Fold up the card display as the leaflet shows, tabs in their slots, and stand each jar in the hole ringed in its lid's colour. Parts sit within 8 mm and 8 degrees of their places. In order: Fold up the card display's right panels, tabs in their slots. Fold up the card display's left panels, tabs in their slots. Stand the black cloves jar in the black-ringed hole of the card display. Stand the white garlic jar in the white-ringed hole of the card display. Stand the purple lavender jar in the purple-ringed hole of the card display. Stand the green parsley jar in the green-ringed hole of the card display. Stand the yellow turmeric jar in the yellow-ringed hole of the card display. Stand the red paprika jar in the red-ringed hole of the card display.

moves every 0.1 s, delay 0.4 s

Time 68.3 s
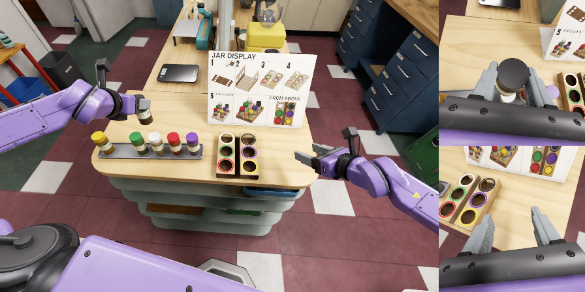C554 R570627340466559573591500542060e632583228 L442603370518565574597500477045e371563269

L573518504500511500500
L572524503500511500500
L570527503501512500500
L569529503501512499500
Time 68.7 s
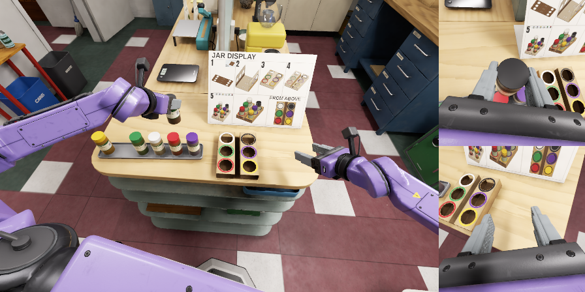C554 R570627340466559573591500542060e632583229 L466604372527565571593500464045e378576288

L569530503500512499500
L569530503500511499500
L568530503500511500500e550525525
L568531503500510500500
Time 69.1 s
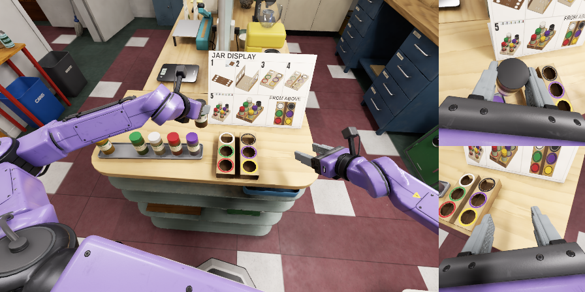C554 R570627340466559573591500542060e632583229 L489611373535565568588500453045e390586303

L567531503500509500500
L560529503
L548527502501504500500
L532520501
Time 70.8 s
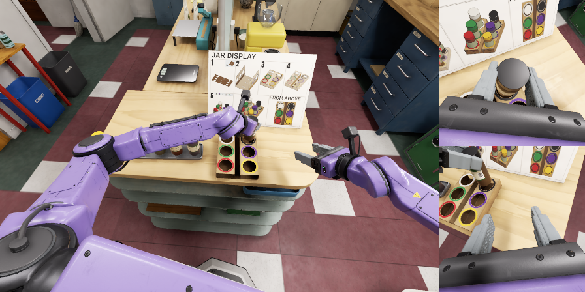C554 R570627340466559573591500542060e632583229 L532634375548564560578501437045e425602319

L500513499
hold
hold
hold
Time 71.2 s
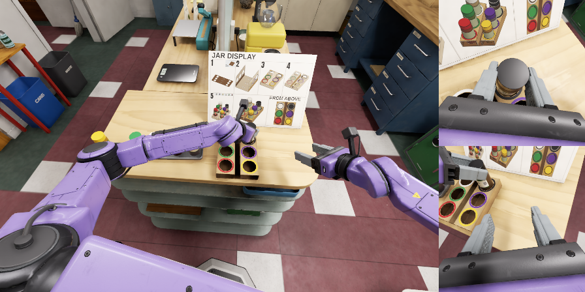C554 R570628340466559573591500542060e632583228 L532642376548564560578500437045e426606317

hold
L500500500500500500514
L500499500500500500512
hold
L500500500
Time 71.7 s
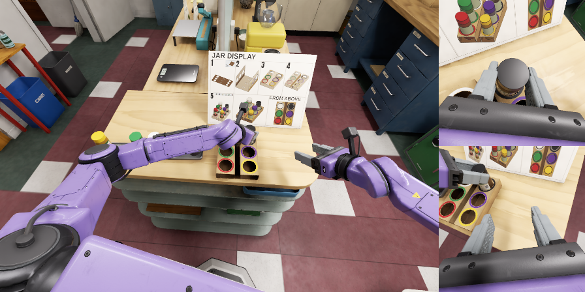C554 R570628340466559573591500542060e632583229 L532645375548564560578500437045e426607316

L499489500
L498470500
L488455498
L473453495
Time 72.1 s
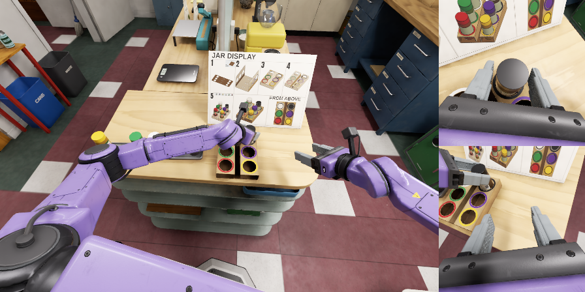C554 R570628340466559573591500542060e632583229 L532645375548564560578500437057e426607316

L456461493
L444472491e448483485
L438481490e444486477
L435487490
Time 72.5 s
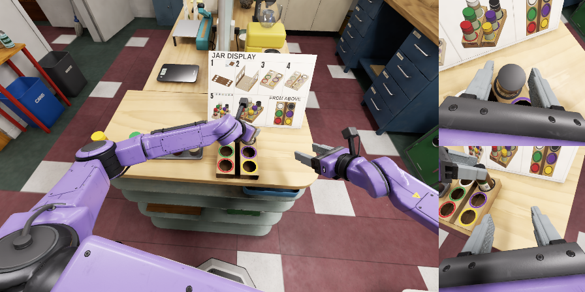C554 R570628340466559573591500542060e632583228 L531638375548564560578500437057e424604317

L434490490499498500500
L433492490499494500500
L432495490498488500500
L430498490498483501500
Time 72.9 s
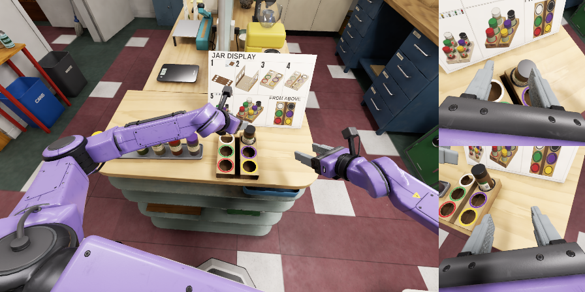C554 R570628340466559573591500542060e632583229 L516627373548564560578500437057e410598314

L429503491497478501500
L429508491497476502500
L429512491496475501500
L429514490496474501500
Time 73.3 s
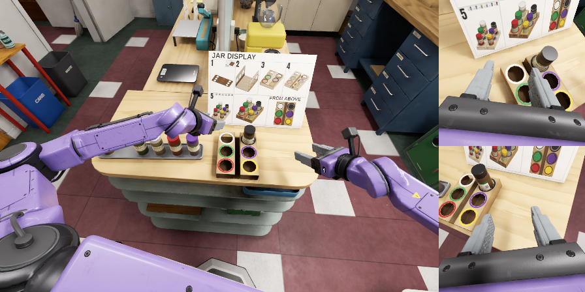C554 R570628340466559573591500542060e632583229 L495624370545564562581500441057e392591304

L429515490497474501500
L429515490497474502500
L435514490497476502500
L445512492497480501500
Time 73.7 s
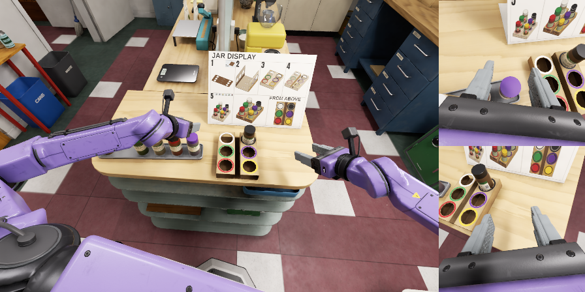C554 R570628340466559573591500542060e632583229 L473626367529567569593499462057e381583293

L461508494498486501500
L477505496
L490502498499496501500
hold
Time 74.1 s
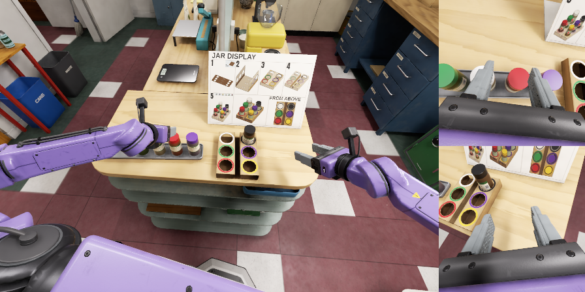C554 R570628340466559573591500542060e632583229 L451630364508569571599499489057e375575283

L499500500
hold
L500502501
L500516505
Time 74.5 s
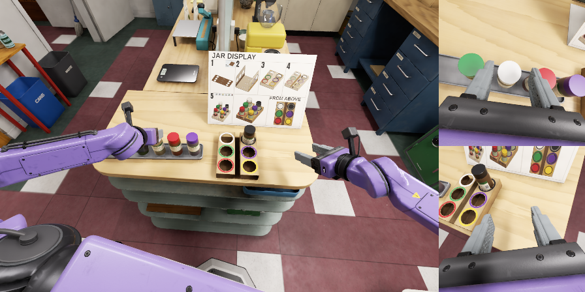C554 R570628340466559573591500542060e632583229 L441632363499571571600500501057e374572279

L500530509
L500535510
L499530509
L499519505
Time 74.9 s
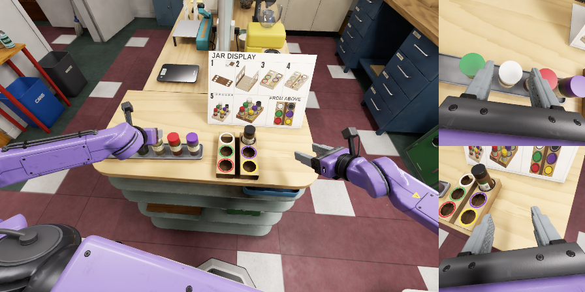C554 R570628340466559573591500542060e632583229 L440633363499571570600500502057e374572279

L500509503
hold
L500501500
hold
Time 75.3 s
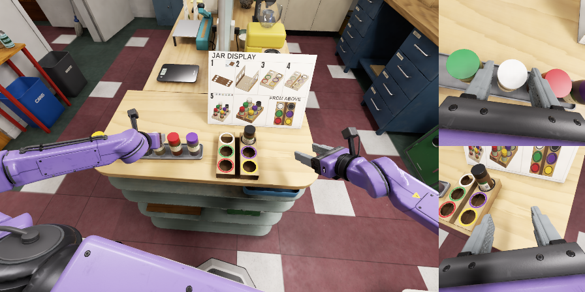C554 R570628340466559573591500542060e632583228 L440643366498571570600500502057e375576282

L500501500500500500460
L500500500500500500460
L500500500500500500460
L500500500500500500490
L500497500500500500490
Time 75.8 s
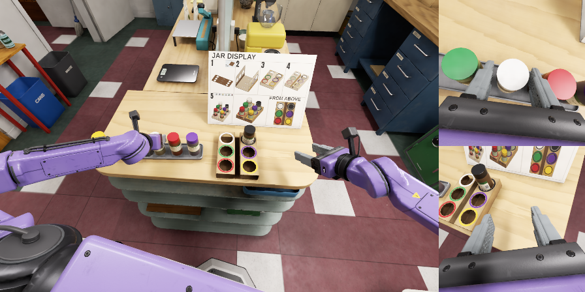C554 R570628340466559573591500542060e632583229 L440644367499571570600500502057e375577283

L500485500500500500490
L500468500
L500450500501501500500
L501439499501503500500
L502432499500505500500
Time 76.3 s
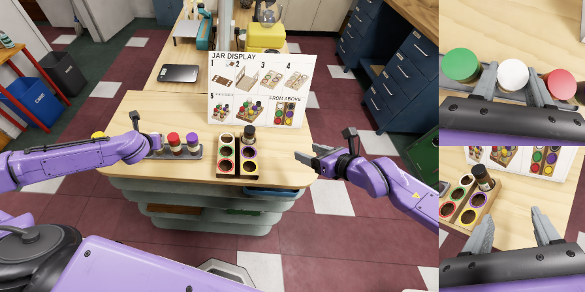C554 R570628340466559573591500542060e632583229 L440644367498571570600500502045e376577283

Re500500501 L504431500500508500500e495481484
L513433501500510500500e498489494
L525439504500512500500
L542454506500512500500
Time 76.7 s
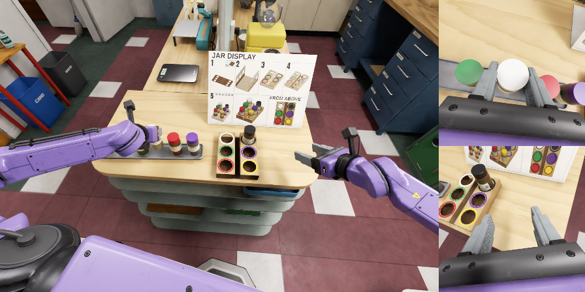C554 R570628340466559573591500542060e632583229 L440629367500571571600500500045e374572279

L556470509500512500500
L566487511500512499500
L570497512501512499500
L570508511501511500500
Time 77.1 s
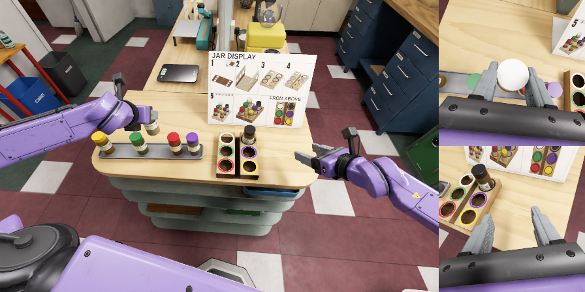C554 R570628340466559573591500542060e632583229 L444610367506571570600500491045e373569278

L568516510501511500500
L565526508500511500500
L562533508500512499500
L559540508500512499500
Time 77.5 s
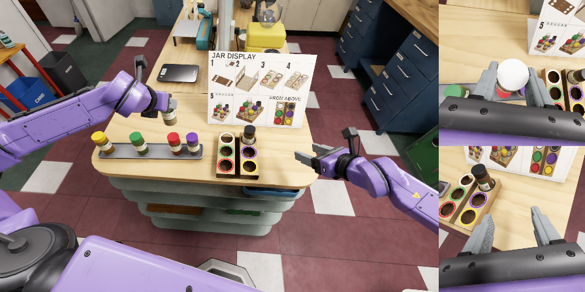C554 R570628340466559573591500542060e632583228 L462603370515571568598500478045e381578293

L556543508501512499500
L555545507501511500500e536529517
L552545507501510500500
L544540505500507500500
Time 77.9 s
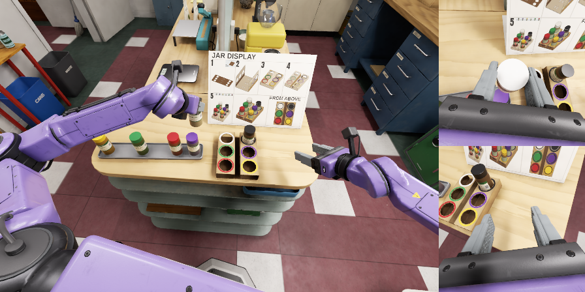C554 R570628340466559573591500542060e632583229 L486612373525571566594500465045e396587309

L533534504
L519521502
L508512500
hold
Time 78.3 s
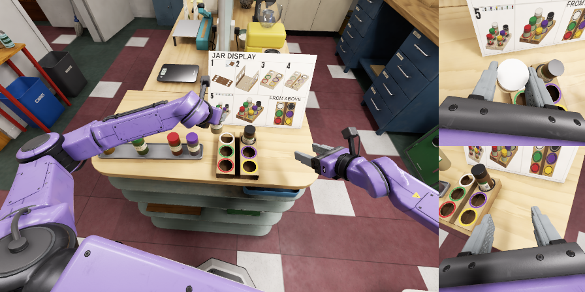C554 R570628340466559573591500542060e632583229 L501624376531571563589500455045e405594313

hold
hold
hold
L499506500
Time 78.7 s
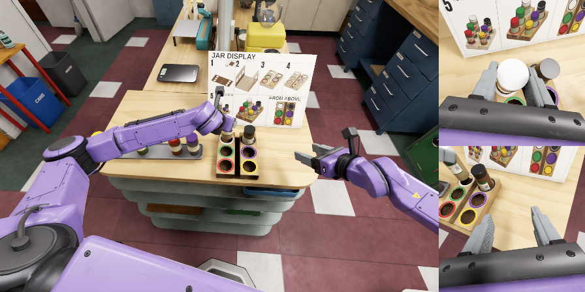C554 R570628340466559573591500542060e632583228 L510632377534571562588500452045e412599315

L498513500
L498524500
L499530500
L500530500
L500523500
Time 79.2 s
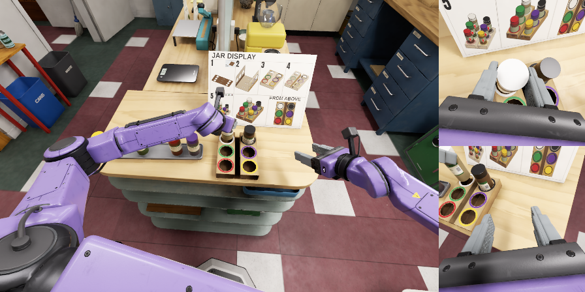C554 R570628340466559573591500542060e632583229 L510633377534571562588500452045e412599315

L500513499
hold
hold
hold
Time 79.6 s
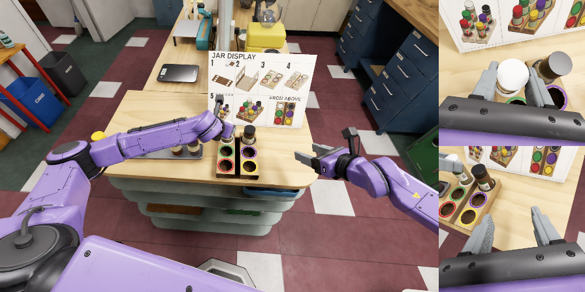C554 R570628340466559573591500542060e632583229 L510641377534571562588500452045e412602314

L500500500500501500514
L500500500500501500512
hold
hold
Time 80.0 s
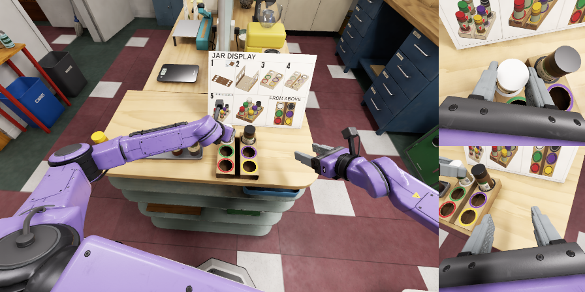C554 R570628340466559573591500542060e632583229 L510645377534571562588500452045e412603313

L500498500
L500488500e500500500
L499476500e498494502
L496467498
L492465496
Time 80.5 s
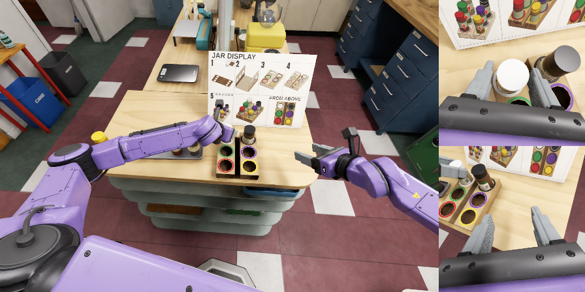C554 R570628340466559573591500542060e632583229 L510645377534571562587500451057e412603313

L484470492
L476477488500499500500
L469486486500497500500
L465492484500493500500
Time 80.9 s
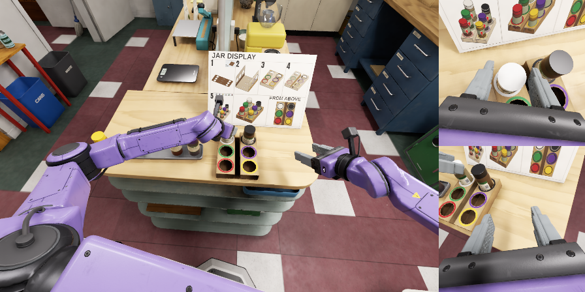C554 R570628340466559573591500542060e632583229 L509639377534571562587500451057e412602313

L463497484500487500500
L462498484500482500500
L461500484500479500500
L460500484500477500500e485496489
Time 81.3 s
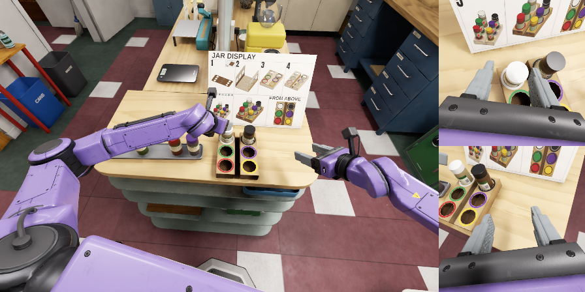C554 R570628340466559573591500542060e632583229 L503631374534571562588500452057e405597312

L460501484500476500500
L461502484500476500500
L468505487500479500500
L477508491500482501500
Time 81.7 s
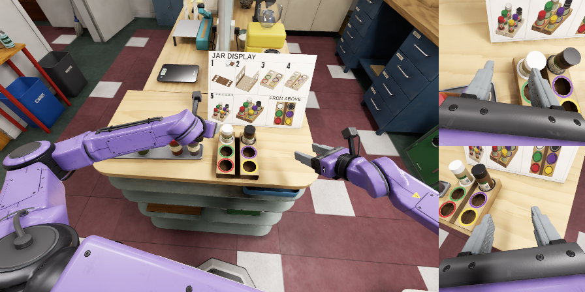C554 R570628340466559573591500542060e632583229 L491630369524571567594500467057e398594308

L487507495500488501500
hold
hold
L499501500
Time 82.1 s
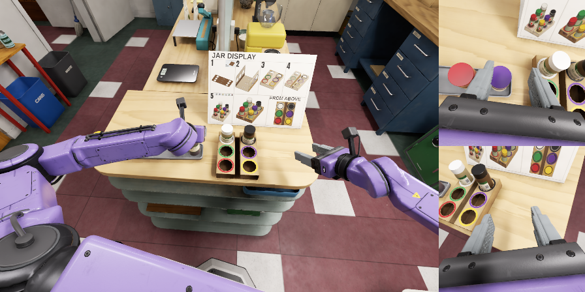C554 R570627340466559573591500542060e632583229 L478631363505571571600499494057e394593305

hold
hold
L500516504
L500531508
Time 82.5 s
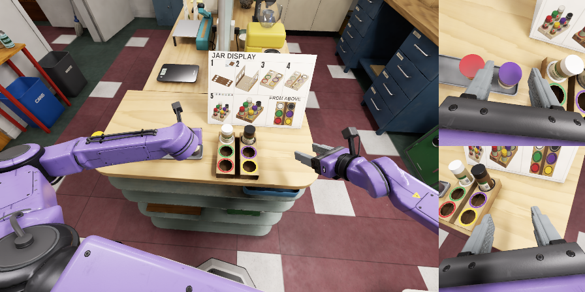C554 R570628340466559573591500542060e632583229 L475632363499570571600500502057e394593305

L500536509
L500531508
L500519505
hold
hold
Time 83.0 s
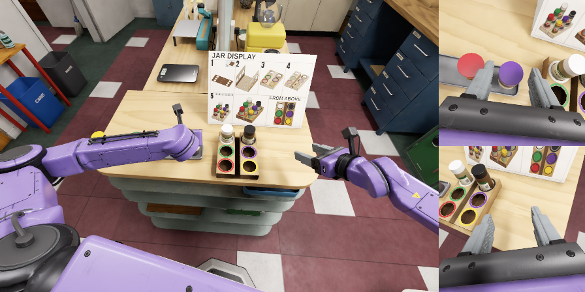C554 R570628340466559573591500542060e632583229 L475638364498571571600500502057e395595305

hold
hold
L499500500500500500460
L499500500500500500460
